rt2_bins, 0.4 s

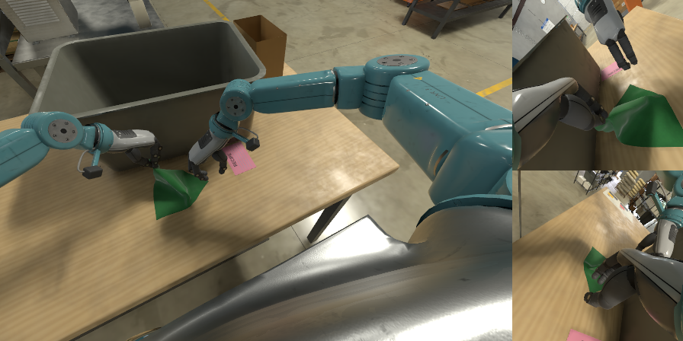R 442 -74 89, -2 -7 -100, 15 99 -7, 30, tips 15 24 124, 21 69 126, 4 70 126. L 537 59 102, 2 -2 -100, -35 94 -3, 0, tips 11 -40 124, 21 -45 124, 4 -51 125. Head -27 55. Camera 100 -33 563, 51 -26 -82, -45 -89 0

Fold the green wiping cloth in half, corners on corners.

0 121 137 122 135 127 182 175 128 128 128 128 128 128 128 128 128 127 128 128 133 131 115 255 128 128 128 128 128 128 128 128 128 128 128
